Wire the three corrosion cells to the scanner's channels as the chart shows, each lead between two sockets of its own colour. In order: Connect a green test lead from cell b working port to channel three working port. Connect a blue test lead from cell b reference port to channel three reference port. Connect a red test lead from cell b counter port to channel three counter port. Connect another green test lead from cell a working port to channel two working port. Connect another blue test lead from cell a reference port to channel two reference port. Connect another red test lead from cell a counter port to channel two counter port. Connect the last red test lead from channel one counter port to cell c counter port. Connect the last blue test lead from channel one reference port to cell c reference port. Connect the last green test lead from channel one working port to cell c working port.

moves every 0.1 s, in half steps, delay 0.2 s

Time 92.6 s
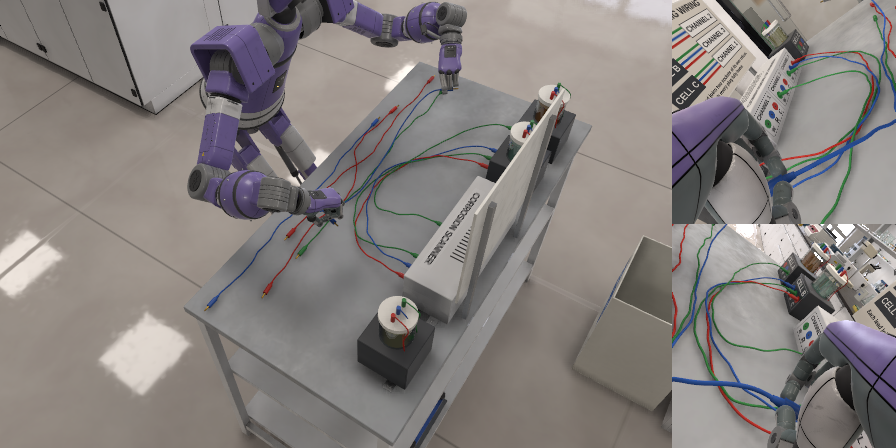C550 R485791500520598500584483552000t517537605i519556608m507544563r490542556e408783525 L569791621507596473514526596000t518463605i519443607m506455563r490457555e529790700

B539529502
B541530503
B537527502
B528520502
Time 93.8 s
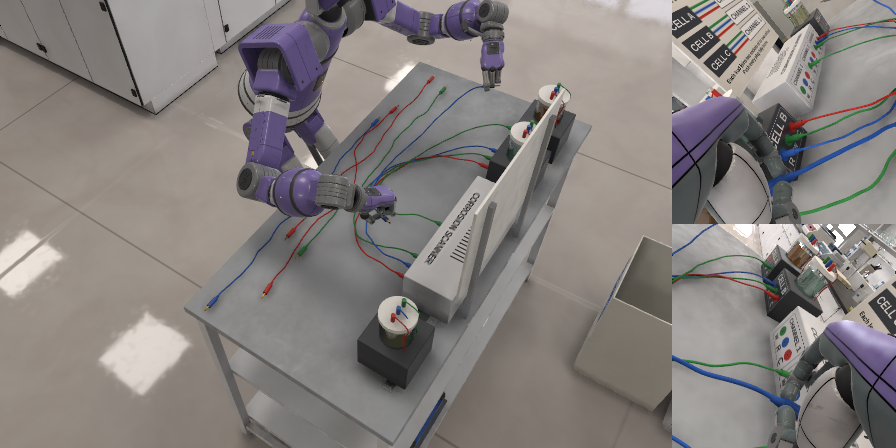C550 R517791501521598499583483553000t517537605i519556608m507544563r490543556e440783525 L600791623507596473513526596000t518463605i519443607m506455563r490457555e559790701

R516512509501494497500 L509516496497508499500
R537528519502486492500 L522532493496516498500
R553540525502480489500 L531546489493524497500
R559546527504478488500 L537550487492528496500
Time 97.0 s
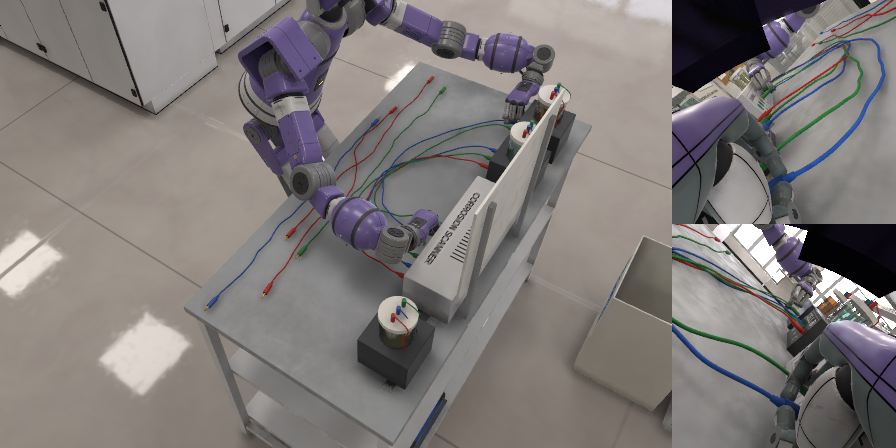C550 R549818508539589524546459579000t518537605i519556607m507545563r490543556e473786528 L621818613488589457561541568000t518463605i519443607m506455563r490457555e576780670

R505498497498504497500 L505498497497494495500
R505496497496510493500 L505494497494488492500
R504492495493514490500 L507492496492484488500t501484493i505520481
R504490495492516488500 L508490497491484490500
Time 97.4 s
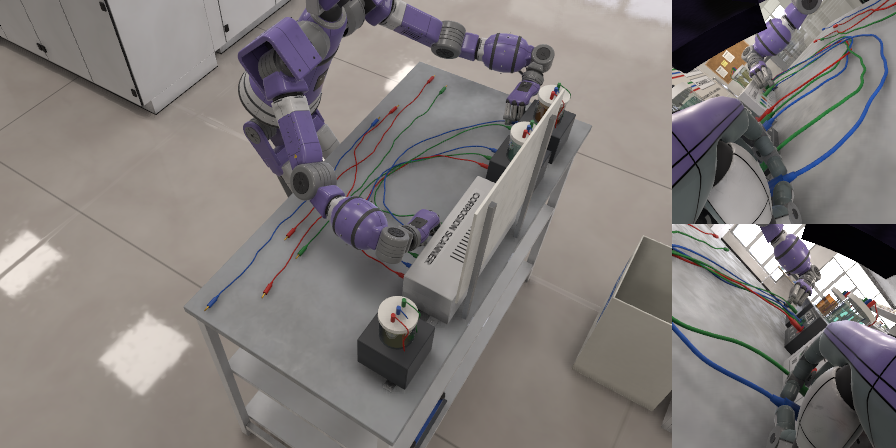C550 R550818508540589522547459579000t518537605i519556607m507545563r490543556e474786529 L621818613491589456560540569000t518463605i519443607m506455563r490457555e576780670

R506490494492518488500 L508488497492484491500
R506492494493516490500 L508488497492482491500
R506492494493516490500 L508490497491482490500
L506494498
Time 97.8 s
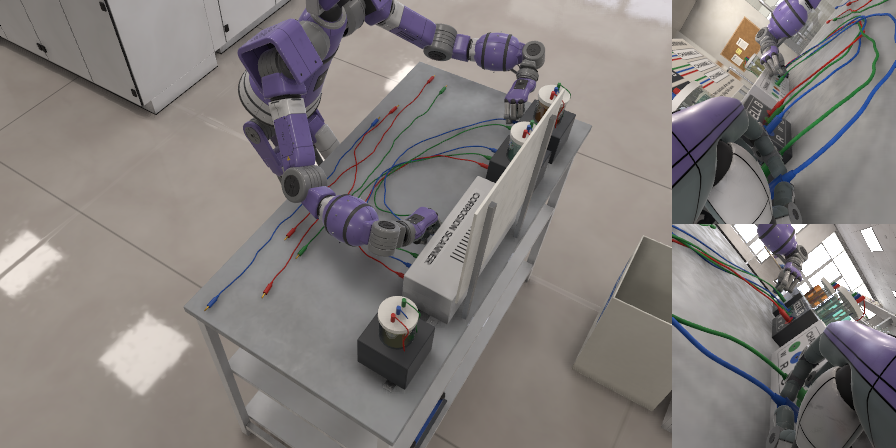C550 R551816508549587512553460575000t518536606i519556608m507545563r490543556e467791531 L622817612502587451555540573000t518464606i519443607m506455563r490457555e571787676

hold
L504496499499498498500
hold
hold
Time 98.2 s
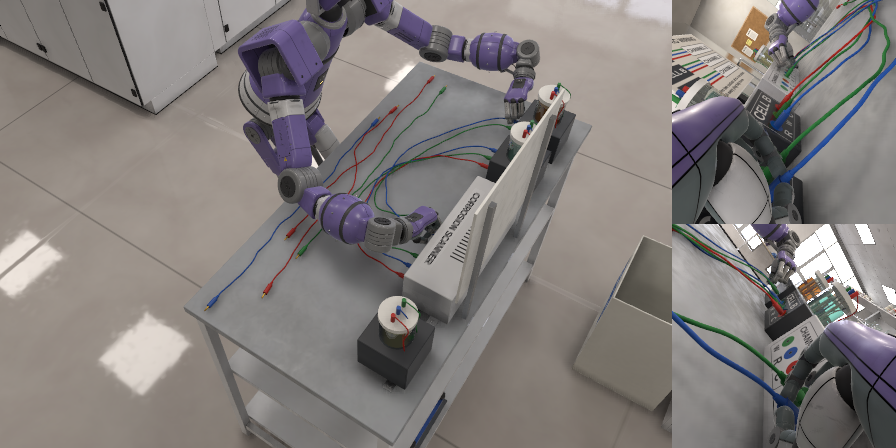C550 R552816507552585508555460573000t518536606i519556608m507545563r490543556e464794533 L623816611508585448552541575000t518464606i519443607m506455563r490457555e568790679

R502496496494508487500 L504496499492492488500
R502496496487514477500 L506496498484486477500
R499494496483514475500 L504496499482486473500t502482491
R501496494482514476500t503519490i504479482 L504498499483488478500
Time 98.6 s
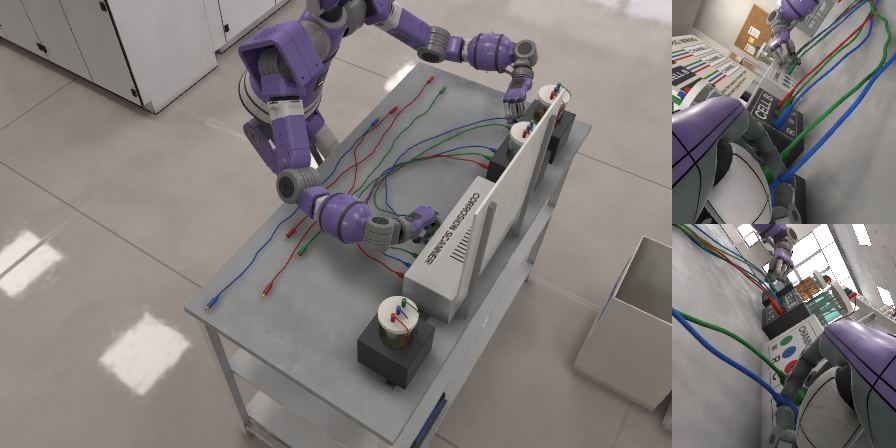C550 R552816507556583504555459573000t518536606i519556608m507545563r490543556e463795534 L623816611515583446551540576000t518464606i519443607m506455563r490457555e566791681

R501498494483514478500 L506498498484488480500
R503496493487512480500 L506498498487488480500
R506496491493506490500 L511498498493494490500
R511498488500500500500 L514498495501500502500
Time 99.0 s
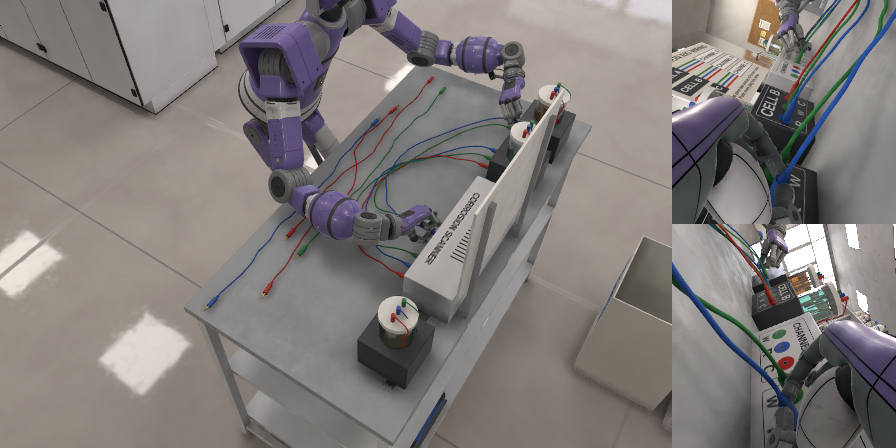C550 R552815507568573489555459573000t518536606i519556608m507545563r490543556e457801540 L624815611532573439552541575000t518465606i519444606m506455563r490457555e559798685

R512498485502500503500 L516498492
R513500484501500502500 L518500490
R514500486 L517500493
R513498487500502500500 L517498493500498500500i504519484
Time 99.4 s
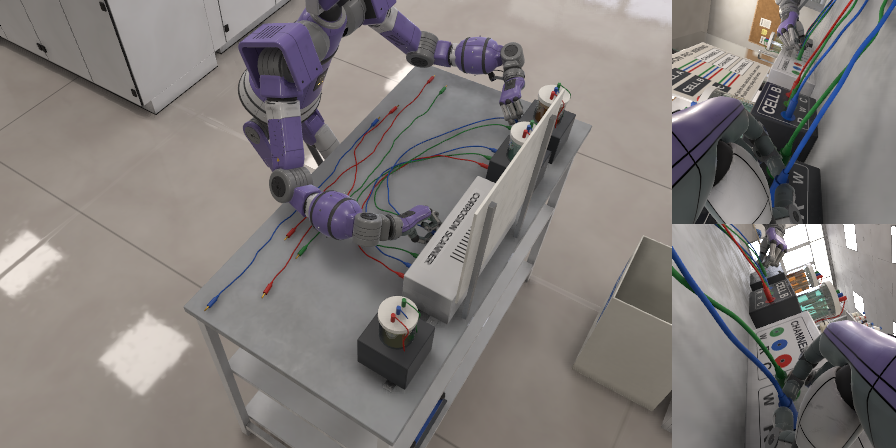C550 R553815506568572489555459573000t518535606i519556607m507545563r490543556e457802540 L625815610533572439552540575000t518465606i519444606m506455563r490457555e558798684

R514498486 L520498491
R516500484 L522498490
Rt502521487i504481486 L520498491500498500500t502478486i503518490
R513498484
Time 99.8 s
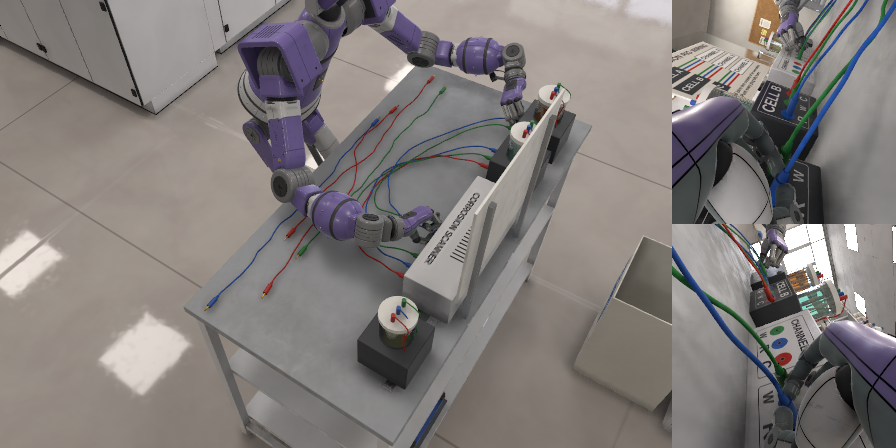C550 R554815506568572490555459573000t519536605i519556607m507545563r490543556e459801540 L625816610532572439552540575001t519465606i520444605m506455563r490457555e559798683

hold
Lt501481489i504519487
R511496488t500515492i503484490 L512496492t500486492i503515491
R503496493t500505498i501494497 L507496496t500495498i501506498
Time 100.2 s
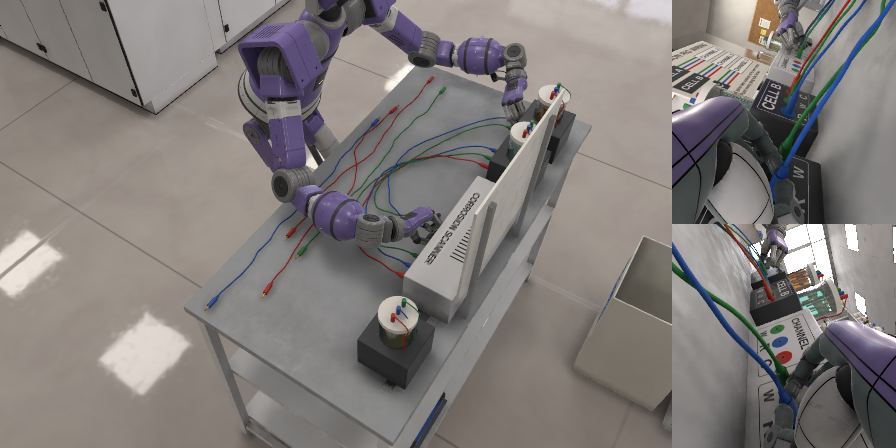C550 R554816505568572490555459573000t520537604i519557608m507545563r490543556e459801539 L626816609532572439552540575000t520463604i519443607m506455563r490457555e560797683

R496494498t500499501i500500499 L501496502t500501500i501500500
R494494502t500498501i500501500 L498494504t500501500i500499500
R495494503t500498500i500501499 L495492503t500501501i500498500
R492484506t500497501i500502499 L492482506t500502500i500498500
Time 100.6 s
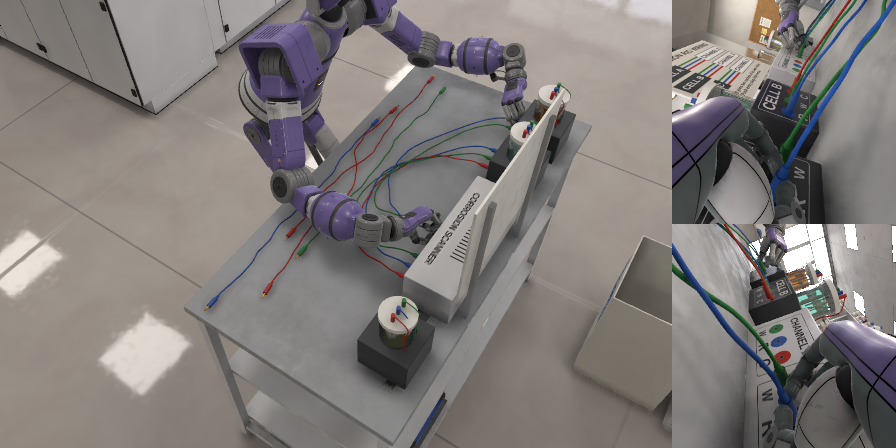C550 R554815505568572489555459573002t520535605i519559608m507545563r490543556e458801540 L626816610533572439552540576001t520465605i519442608m506455563r490457555e559798683

R485470510501502502500t500496501i499504500 L485468510499498503500t499504499i499494499m500500502r500501502
R475454517506512506500t500496501 L475454517503486508500t498505500i499495500m500501506r500501505
R464448522511524509500t500498499i500503500m500499502r500499501 L465448523507474514500t497505500r500502507
R447450526514536514500t499500499i500502500m500499505r500499505 L454450536509462520500t498501501m500500506r500502506
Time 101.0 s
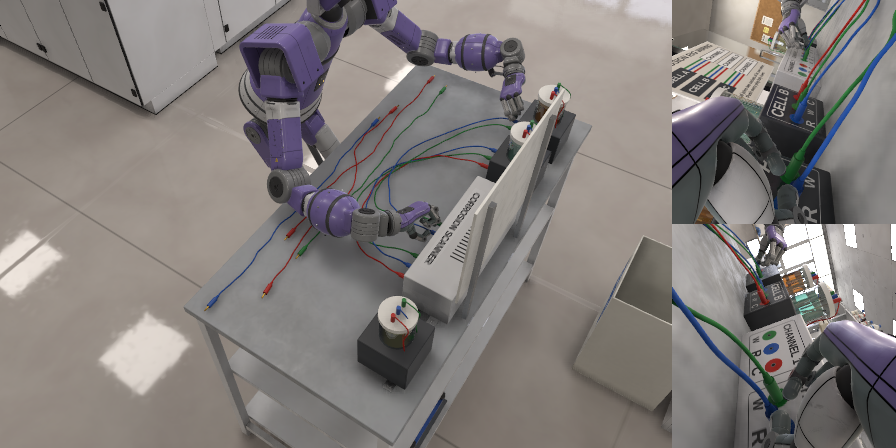C550 R551811507567573488557459571007t520531606i518562608m507545563r490543556e456801540 L623811611533573440549541577007t520469605i518438607m506455564r490458557e558798686

R431456527518544519500t498500500m500498507r500497506 L449458546511454524500m500500506r500501505
R420470520521548520500m500499507r500498506e426504526 L447472557511450524500
R413484510521548520500m499500506r500499505e432504531 L450482565510450525500r500500502
R410494503521548520500e437502532 L455492569511452527500
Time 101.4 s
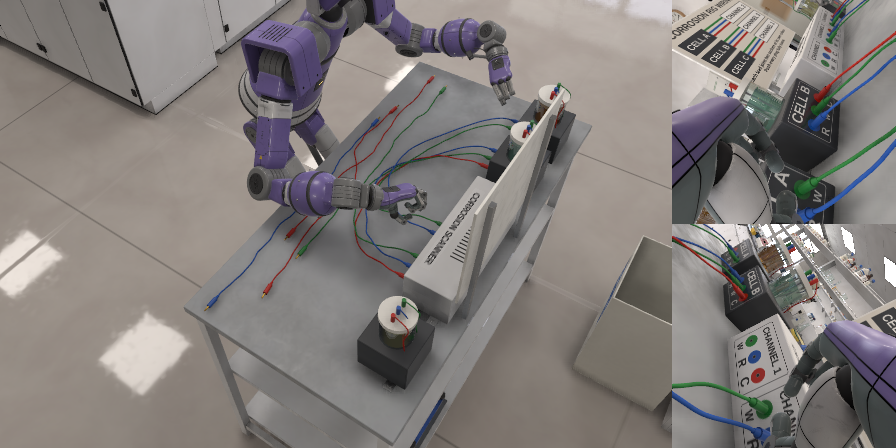C550 R538801512553582479579461547009t518530606i518564608m507543569r490541561e442802542 L614801621537582457518539590010t518471606i518436608m506456572r490460564e550799699

R408498497521550520500r500500502e444500531 L458498574511450527500e446502541
R408502492521550520500m500500501e451500528 L459502576511450527500e446504531
R408506489522550522500e459498525 L461504575512450525500e452502525
R409510487522550522500 L465508577513450527500e459500521
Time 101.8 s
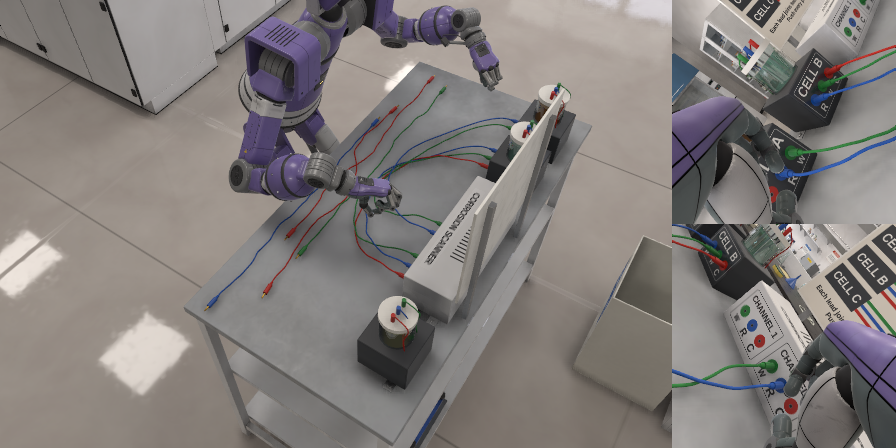C550 R518800512533591476594468510009t518530606i518564608m506543574r490540566e428803550 L604800637533591477477532592009t518471606i518436608m506456574r490460566e537799711

R411516483520550523500 L472514579513450527500
R416522475520548523500 L482522580513450527500
R423528468519546521500 L491528576512452525500
R442532464517540518500 L504532563511458524500
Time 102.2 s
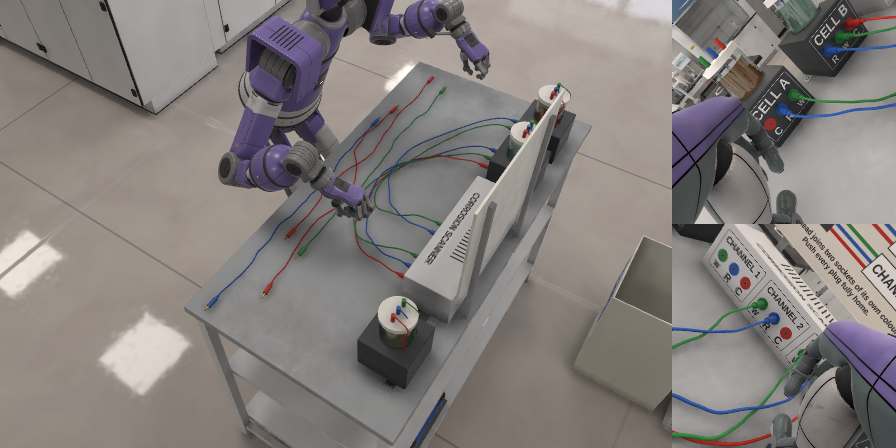C550 R498803509511598482594484471009t518530606i518564608m506543574r490540566e420802555 L597802654521598495441517579009t518471606i518436608m506456574r490460566e528799716

R458530466514534514500 L511532553509464520500
R478518478508520509500 L510520529506478513500
R493508493 L505508511
hold
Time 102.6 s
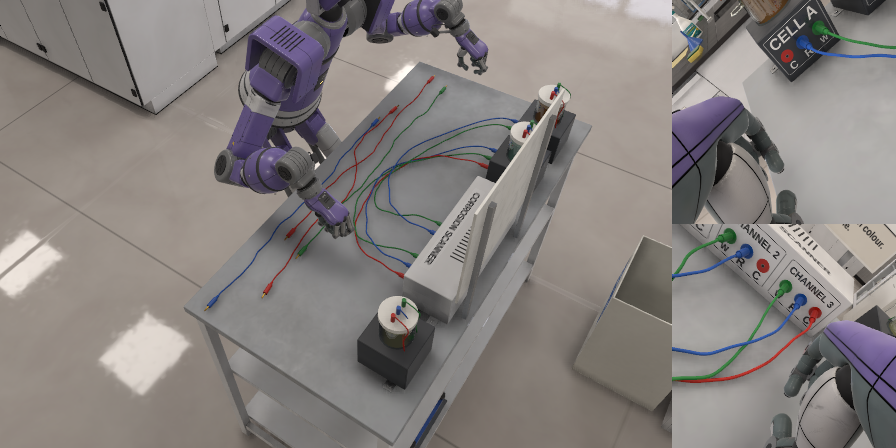C550 R486809503497600493584499445009t518530606i518564608m506543574r490540566e417801556 L597809667505600505419501559009t518471606i518436608m506456574r490460566e525799718

L500500500
R500500500 B499500500
B491498500
B477496500
B462494500
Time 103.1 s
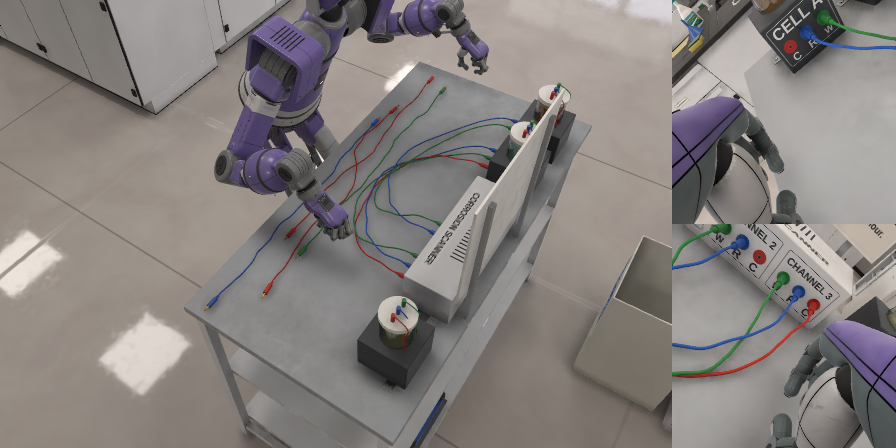C550 R486809502496600493583500445009t518530606i518564608m506543574r490540566e417801555 L597809668504600506418500558009t518471606i518436608m506456574r490460566e525798718

B450493499
B444492499
B445491499
B451492500
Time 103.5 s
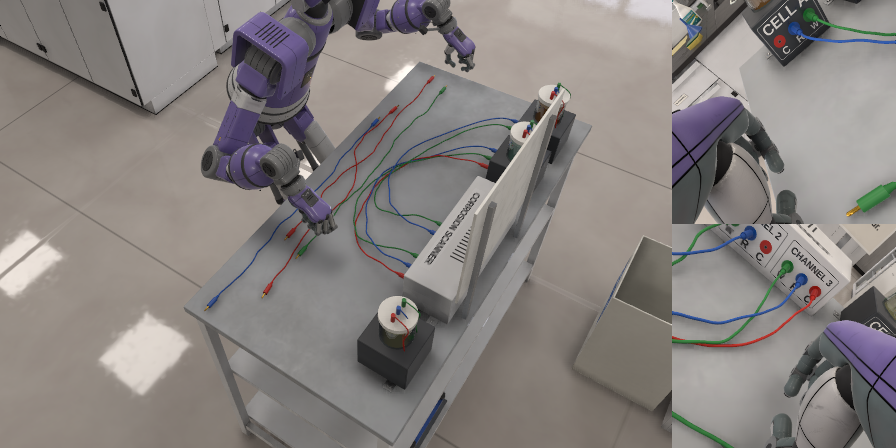C550 R472809508496600493583500445009t518530606i518564608m506543574r490540566e404801562 L584809674504600507418500558009t518471606i518436608m506456574r490460566e512798724

B463494500
B478497500
hold
hold
